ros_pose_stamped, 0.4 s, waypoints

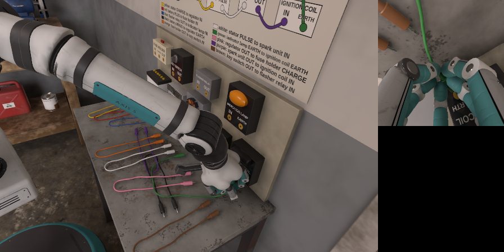R 538 -492 50, 44 -11 -89, 86 -23 46, 13, tips 0 -14 147, 14 -5 146, 9 12 147, -9 12 147, -13 -4 146. Base. Camera 145 -693 553, 59 55 -59, 71 -70 5
pose: {position: {x: 0.5377, y: -0.4924, z: 0.0498}, orientation: {x: 0.769, y: 0.594, z: 0.146, w: 0.185}}
gripper: {position: 0.0135}
thumb: {thumb_x: 0.0000, thumb_y: -0.0140, thumb_z: 0.1468}
index: {index_x: 0.0138, index_y: -0.0048, index_z: 0.1463}
middle: {middle_x: 0.0094, middle_y: 0.0120, middle_z: 0.1470}
ring: {ring_x: -0.0091, ring_y: 0.0119, ring_z: 0.1470}
little: {little_x: -0.0135, little_y: -0.0041, little_z: 0.1464}
base: {forward: 0.0000, left: 0.0000, turn_left: 0.000}

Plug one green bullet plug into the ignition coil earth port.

pose: {position: {x: 0.5380, y: -0.4929, z: 0.0526}, orientation: {x: 0.767, y: 0.592, z: 0.152, w: 0.196}}
gripper: {position: 0.0192}
thumb: {thumb_x: 0.0000, thumb_y: -0.0140, thumb_z: 0.1458}
index: {index_x: 0.0141, index_y: -0.0048, index_z: 0.1464}
middle: {middle_x: -0.0178, middle_y: 0.0065, middle_z: 0.1320}
ring: {ring_x: 0.0188, ring_y: 0.0079, ring_z: 0.1330}
little: {little_x: -0.0138, little_y: -0.0041, little_z: 0.1466}
